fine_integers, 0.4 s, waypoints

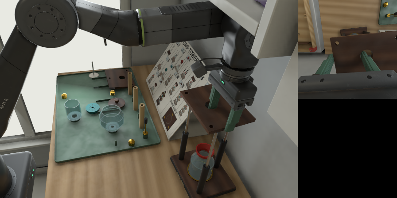R 703 -98 323, -1 1 -100, -9 100 1, 69. Base. Camera 416 -498 734, 19 76 -62, 97 -22 3
70304,-9781,32303,1459,-31244,-134,6881,0,0,0

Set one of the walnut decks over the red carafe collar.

72196,-9505,32281,1438,-30811,-137,5899,-8,-1,-2
